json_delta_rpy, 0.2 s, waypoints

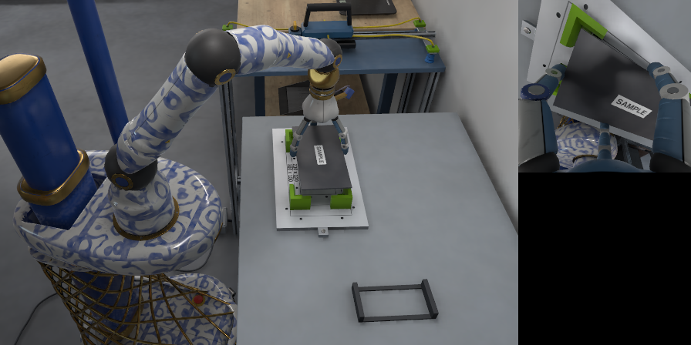R 420 298 78, 0 -1 -100, 33 -94 0, 130, tips 0 -68 150, 65 38 148, -65 38 148. Base. Camera 541 -614 884, -21 67 -71, 96 28 -2

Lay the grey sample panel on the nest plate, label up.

{"arm": {"position": {"x": -5.8, "y": 10.6, "z": -14.3}, "rotation": {"roll": -0.2, "pitch": -0.5, "yaw": -2.5}, "grip": 0.80, "thumb": {"thumb_x": 0.0, "thumb_y": 2.8, "thumb_z": 0.4}, "index": {"index_x": -30.8, "index_y": -5.4, "index_z": 3.0}, "middle": {"middle_x": 31.1, "middle_y": -5.0, "middle_z": 3.0}}, "base": {"forward": 0.1, "left": -0.1, "turn_left": 0.0}}
